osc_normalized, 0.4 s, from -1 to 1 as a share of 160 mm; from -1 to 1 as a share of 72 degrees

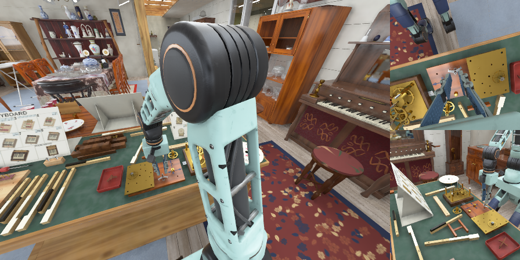R 424 105 93, 1 0 -100, 6 100 0, 22. Base. Camera 1 103 603, 76 -30 -58, -37 -93 0

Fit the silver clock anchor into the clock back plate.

[-0.004, 0.009, -0.087, 0.000, 0.000, 0.000, 0.68, 0.000, 0.000, 0.000]
